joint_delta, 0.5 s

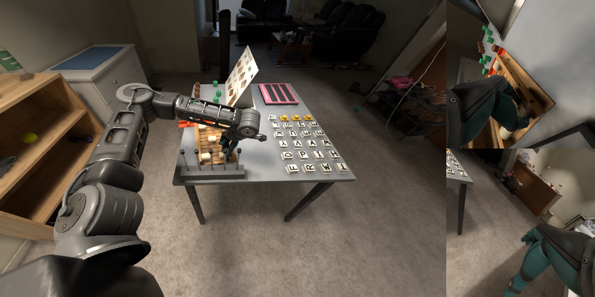R joints 22 114 -15 133 88 -52 43, 433 -365 162, 0 0 -100, 100 0 0, 96, tips 15 -12 123, 21 106 124, 4 106 125, -13 107 122. L joints 114 75 -121 112 77 -108 96, 394 448 40, -49 -10 -87, -28 -92 26, 17, tips 15 -25 124, 14 -68 125, 7 -45 63, -10 -43 56. Torso joints 226. Base. Head 63 49. Camera 195 70 557, 30 59 -75, 89 -45 0

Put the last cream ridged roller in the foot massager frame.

L499498501499501501500503t500503500i500497500m500500501r500501501 B500500500 E499500
